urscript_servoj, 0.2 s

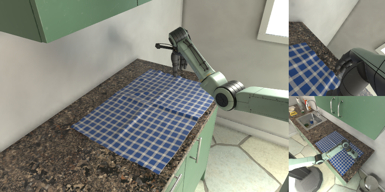R joints -68 63 59 -29 -97 44, 453 687 76, -1 0 -100, 97 24 -1, 68, tips 19 13 149, 27 99 150, 5 100 150, -17 100 145. Torso joints 503. Camera -571 223 681, 68 46 -57, 54 -84 -3
servoj([-1.1829, 1.1021, 1.0283, -0.5016, -1.6987, 0.7643])
rq_move(104)
set_thumb([0.019, 0.013, 0.149])
set_index([0.027, 0.099, 0.150])
set_middle([0.005, 0.100, 0.150])
set_ring([-0.017, 0.100, 0.145])
set_torso([0.503])

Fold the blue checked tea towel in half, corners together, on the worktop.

servoj([-1.1641, 1.0999, 0.9792, -0.5232, -1.6824, 0.8225])
rq_move(103)
set_thumb([0.020, 0.012, 0.149])
set_index([0.027, 0.100, 0.150])
set_middle([0.005, 0.099, 0.150])
